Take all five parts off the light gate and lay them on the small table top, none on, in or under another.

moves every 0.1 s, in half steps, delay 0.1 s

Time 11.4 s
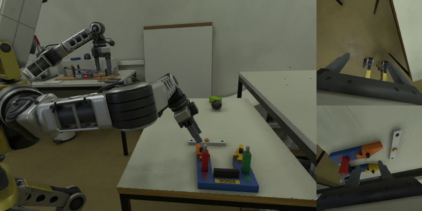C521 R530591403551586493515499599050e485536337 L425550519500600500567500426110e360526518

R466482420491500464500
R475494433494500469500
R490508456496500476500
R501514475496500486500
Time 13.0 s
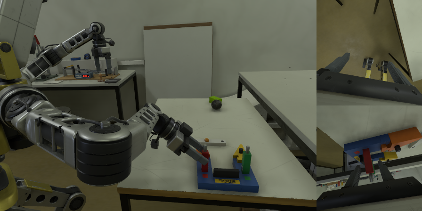C521 R532597382576564488515500599050e475548320 L425550519500600500567500426110e360526518

R500500500500500500460
R500500500500500500460
R500500500500500500460
R500500500500500500480
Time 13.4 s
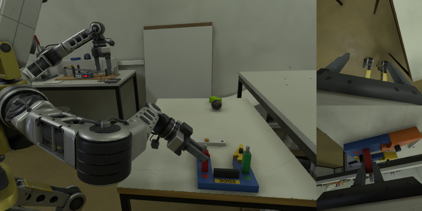C521 R532597382576564488515500599019e475548320 L425550519500600500567500426110e360526518

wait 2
R500490500
R500478500
R500460500
R500452500
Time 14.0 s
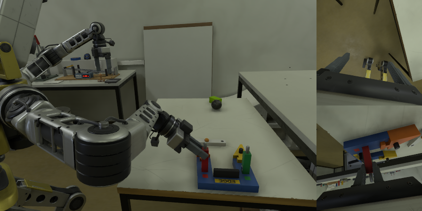C521 R532594382576564488515500599019e475548319 L425550519500600500567500426110e360526518

R500458500
R500470500
R500484500
hold
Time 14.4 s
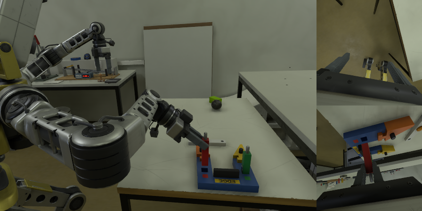C521 R532586382576564488515500599019e474547318 L425550519500600500567500426110e360526518

hold
hold
R494504500504504507500
R487508501508506515500
R482510503511508520500
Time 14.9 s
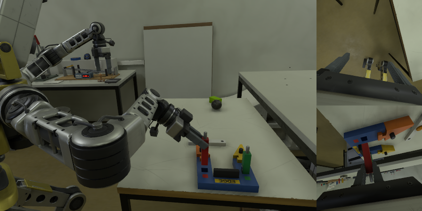C521 R531586382575566488516499599019e474547319 L425550519500600500567500426110e360526518

R479514502514510523500
R474516503517512528500
R472518503519514530500
R472518503518514532500
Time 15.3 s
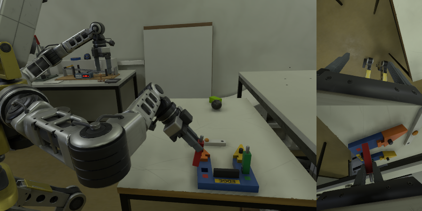C521 R527589383562578491524492597019e474547318 L425550519500600500567500426110e360526518

R474518505519514530500
R474518505517514530500
R472518505517512530500
R472518505518512532500
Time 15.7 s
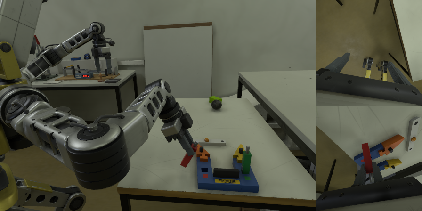C521 R521593384542591497536486592019e474547318 L425550519500600500567500426110e360526518

R474518503518514532500
R476518506519514530500
R476518506519514530500
R476518506519514530500
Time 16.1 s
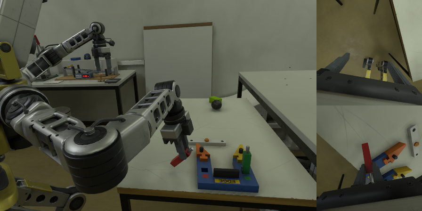C521 R515596385520598507549484586019e473548317 L425550519500600500567500426110e360526518

R478520506519512530500
R480520505519512530500
R480520505519514530500
R480520505517514530500
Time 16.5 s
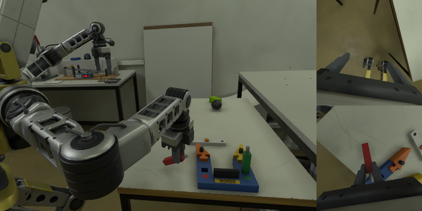C521 R511601386499598520560485578019e471549315 L425550519500600500567500426110e360526518

R484520506519514530500
R486520506518512532500
R486520506519512530500
R488518507519514530500
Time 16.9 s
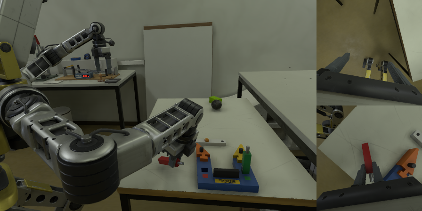C521 R507605388480592534571490570019e471550314 L425550519500600500567500426110e360526518

R491520504517514530500
R493520504515512527500
R495518505514510523500
R498520501509506513500
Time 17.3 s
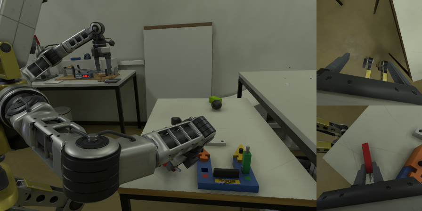C521 R505609389465581548579498561019e471550315 L425550519500600500567500426110e360526518

R500522500503502505500
R500514500
hold
R500500500
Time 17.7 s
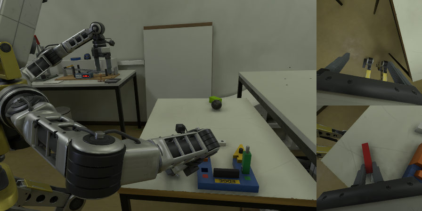C521 R504613389462577552581500559019e472550316 L425550519500600500567500426110e360526518

hold
R500500500500500500531
hold
hold
hold
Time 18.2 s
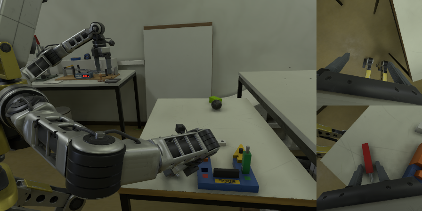C521 R504613389462577552581500559050e472550316 L425550519500600500567500426110e360526518

hold
hold
R500484500
R502468499500502500500
R518456495504510501500
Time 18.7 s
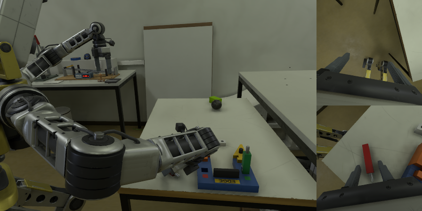C521 R504611389462577552581500559050e472550316 L425550519500600500567500426110e360526518

R536456489510518503500
R559460481513526504500
R575466475513532504500
R585472472513534504500
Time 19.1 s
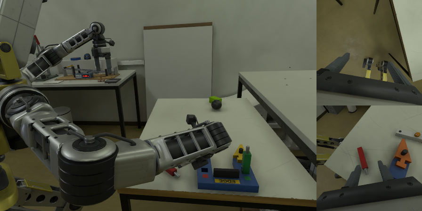C521 R514602386469572562589498546050e470551314 L425550519500600500567500426110e360526518

R589476471515534504500
R590478469516534502500
R590480469516534502500
R590480469515536504500
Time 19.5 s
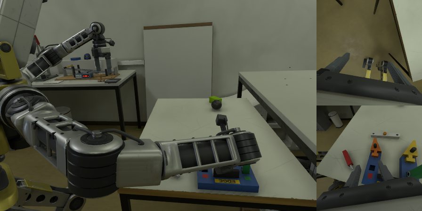C521 R533597379485563576597496522050e472550316 L425550519500600500567500426110e360526518

R590482469515536504500
R590482469515534504500
R588484468513532504500e535498547
R569488476510526501500e530500542
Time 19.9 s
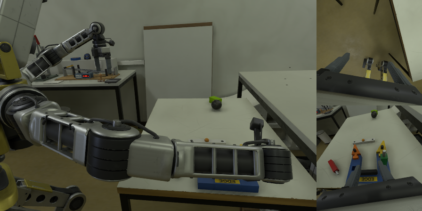C521 R552593372504554584600499496050e478549323 L425550519500600500567500426110e360526518

R546492484508518500500e520502533
R523496492504510501500
hold
hold
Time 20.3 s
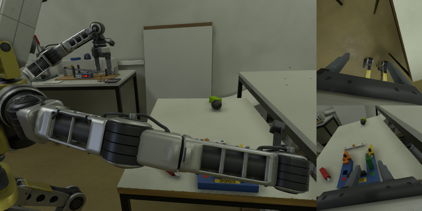C521 R560591369513550586599500485050e483550331 L425550519500600500567500426110e360526518

hold
hold
hold
R501500498
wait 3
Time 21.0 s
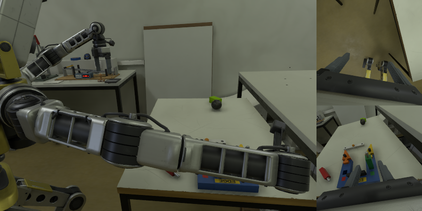C521 R560591369513550586599500485050e483550331 L425550519500600500567500426110e360526518

R502506509
R503512519
R504520532
R506524539
R505522535
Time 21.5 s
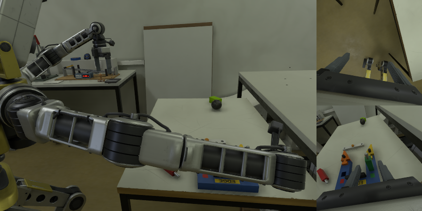C521 R561593372513550586599500485050e483550332 L425550519500600500567500426110e360526518

R504516524
R501506513
hold
hold
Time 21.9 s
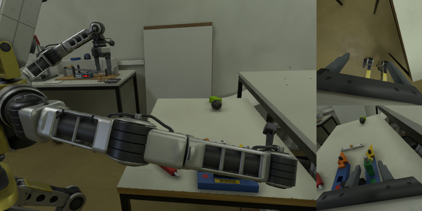C521 R562597378513550586599500485050e485551334 L425550519500600500567500426110e360526518

R501500498500500500460
R500500500500500500460
R500500500500500500460
R500500500500500500481
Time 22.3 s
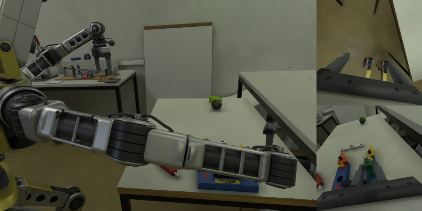C521 R562597378513550586599500485020e485551334 L425550519500600500567500426110e360526518

hold
hold
R500490500
R500478500
R500460500
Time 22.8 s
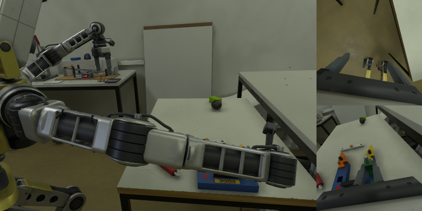C521 R562596378513550586599500485019e484551334 L425550519500600500567500426110e360526518

R500452500
R500456500
R500470500
R500484500
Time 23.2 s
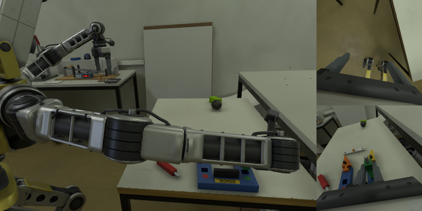C521 R562588378513550585599500485019e483548332 L425550519500600500567500426110e360526518

hold
hold
hold
R490500512493500502500
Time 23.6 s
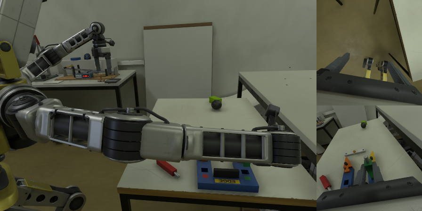C521 R562585378513550586599500485019e483547331 L425550519500600500567500426110e360526518

R477502525484500504500
R462500541474500503500
R450500553468500504500
R444496559463500504500
